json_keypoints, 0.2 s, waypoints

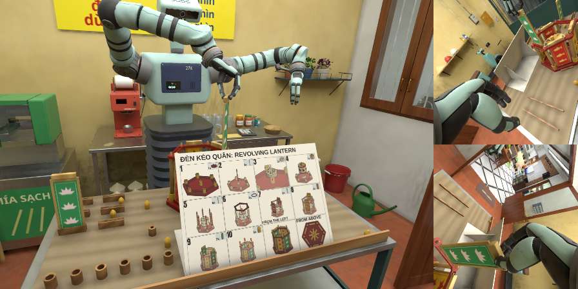R 512 26 394, 33 -19 -93, 56 83 3, 7, tips 12 28 104, 17 47 105, 3 47 106. L 410 367 350, 0 0 -100, -87 50 0, 29, tips 12 -19 104, 17 -60 106, 3 -60 105. Base. Camera 1237 -321 510, -87 38 -33, 39 92 3
{"right": {"points": [473.2, 48.8, 504.8, 504.8, 15.2, 393.2, 519.9, 37.7, 394.0], "thumb": [12.3, 27.5, 104.4], "index": [17.2, 47.2, 105.5], "middle": [3.4, 47.3, 106.0]}, "left": {"points": [409.6, 367.2, 469.7, 388.5, 379.3, 349.6, 431.2, 354.8, 349.8], "thumb": [12.2, -18.5, 104.3], "index": [17.3, -60.3, 105.6], "middle": [3.2, -60.3, 105.4]}, "base": [0.0, 0.0, 0.000]}

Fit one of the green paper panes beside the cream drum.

{"right": {"points": [472.5, 49.8, 500.8, 507.6, 19.0, 389.8, 518.6, 35.7, 390.5], "thumb": [12.6, 39.4, 100.5], "index": [16.9, 39.5, 102.7], "middle": [3.2, 42.5, 103.8]}, "left": {"points": [409.3, 367.4, 469.7, 388.2, 379.5, 349.7, 430.7, 355.1, 349.7], "thumb": [12.3, -18.3, 104.3], "index": [17.3, -60.4, 105.6], "middle": [3.2, -59.6, 105.3]}}
